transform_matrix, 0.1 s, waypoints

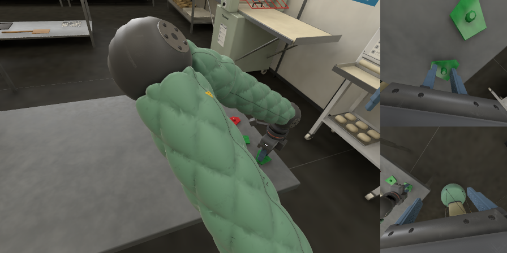R 638 68 307, 0 0 -100, 0 -100 0, 110. L 610 334 20, 0 0 -100, 88 -48 0, 32. Base. Camera 58 520 615, 70 15 -69, 28 -96 8
right matrix: 1.000 0.000 -0.002 0.638 0.000 -1.000 -0.002 0.068 -0.002 0.002 -1.000 0.307; gripper: 0.110
left matrix: 0.481 0.877 -0.003 0.610 0.877 -0.481 -0.001 0.334 -0.002 -0.002 -1.000 0.020; gripper: 0.032
base: 0.000 0.000 0.000

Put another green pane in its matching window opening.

right matrix: 1.000 0.000 -0.001 0.638 0.000 -1.000 -0.001 0.068 -0.001 0.001 -1.000 0.307
left matrix: 0.481 0.877 -0.002 0.609 0.877 -0.481 0.000 0.335 -0.002 -0.002 -1.000 0.020; gripper: 0.009
